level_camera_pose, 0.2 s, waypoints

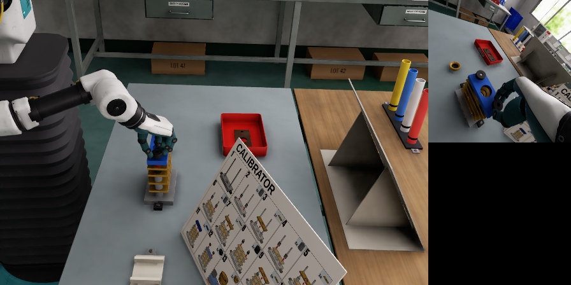R -130 715 948, 0 100 1, 86 0 52, 19, tips 16 30 124, 24 64 125, 6 65 125, -10 42 56, -22 42 51. Base. Camera 1683, 2 58 81, 100 -3 0
R468679487500600501586500552019t500500500i500500500m500500500r500500500l500500500 B500500500

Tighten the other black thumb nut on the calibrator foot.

R468679487500600500598500522005t502524491i498488497m499487495l501500500 B500500499
